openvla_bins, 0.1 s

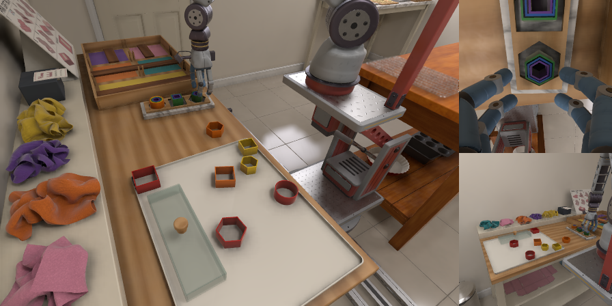R -107 -248 945, -4 74 67, -38 -63 68, 55, tips 18 -35 147, 18 36 147, -18 32 146, -18 -32 147. Base. Camera 1359, 4 -74 -67

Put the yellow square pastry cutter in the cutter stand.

135 136 118 129 114 116 118 128 128 128 128 126 128 128 128 128 128 128 128 128 128 128
